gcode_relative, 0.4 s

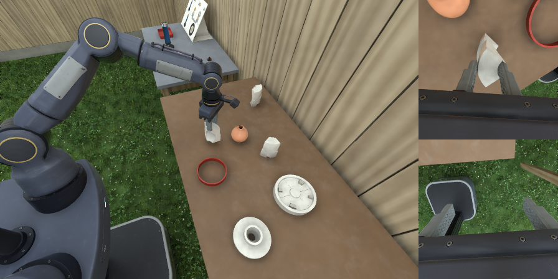R 375 -424 255, 0 0 -100, 0 -100 0, 110. L 610 231 118, 0 0 -100, -76 -65 0, 35. Base. Camera 433 -255 681, 20 58 -79, 94 -34 -2

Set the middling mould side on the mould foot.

T2 G91 G1 X0.0 Y-0.4 Z5.4 A0.0 B0.0 C0.0 S28.7
